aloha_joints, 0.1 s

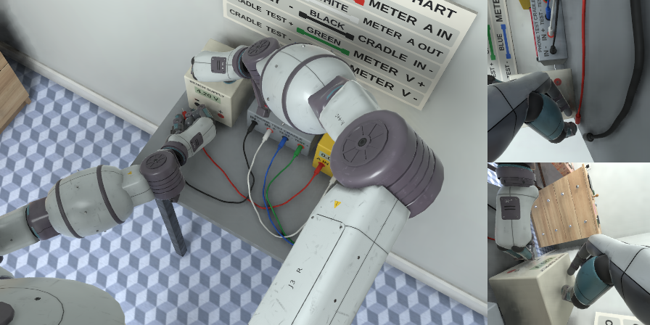R joints 123 6 -135 79 15 17 41, 790 199 168, 52 26 -81, -42 91 2, 10, tips 21 39 151, 22 86 154, 9 54 86. L joints 31 33 -37 110 -27 -61 0, 704 245 30, 53 69 -50, -81 58 -7, 5, tips 22 -40 153, 24 -76 155, 9 -54 93. Torso joints 509. Base. Camera 156 -221 1290, 36 20 -91, 48 -87 0
[0.537, 0.571, -0.653, 1.926, -0.474, -1.069, -0.004, 0.04, 0.022, -0.040, 0.153, 0.024, -0.076, 0.155, 0.009, -0.054, 0.093, 2.153, 0.113, -2.364, 1.377, 0.256, 0.290, 0.721, 0.09, 0.021, 0.039, 0.151, 0.022, 0.086, 0.154, 0.009, 0.054, 0.086, 0.509, 0.000, 0.000, 0.000]

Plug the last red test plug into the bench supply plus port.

[0.542, 0.570, -0.652, 1.925, -0.470, -1.069, -0.006, 0.04, 0.022, -0.040, 0.153, 0.024, -0.077, 0.155, 0.009, -0.054, 0.092, 2.156, 0.097, -2.386, 1.367, 0.254, 0.293, 0.730, 0.23, 0.021, 0.023, 0.154, 0.021, 0.091, 0.155, 0.009, 0.054, 0.093, 0.509, 0.000, 0.000, 0.000]
